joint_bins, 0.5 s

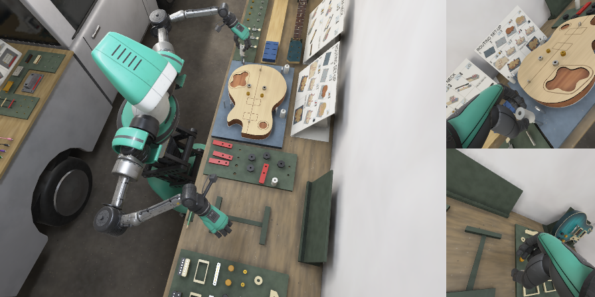R joints 114 92 -85 119 71 -86 51, 453 -416 207, 0 1 -100, 91 -42 -1, 28, tips 15 25 124, 21 68 125, 4 69 125, -12 69 122, -27 71 109. L joints 91 120 -78 108 113 -62 -31, 340 540 139, 0 0 -100, -96 27 0, 19, tips 15 -29 124, 24 -62 125, 6 -64 126, -10 -43 56, -22 -41 51. Torso joints 233. Base. Camera 590 -599 1303, -17 40 -90, 97 22 -8

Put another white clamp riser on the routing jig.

128 128 128 128 128 128 128 75 128 128 128 128 128 128 128 128 128 128 128 128 128 128 128 127 129 120 127 129 136 123 9 128 128 128 128 128 128 128 128 128 128 128 128 128 128 128 128 128 128 128
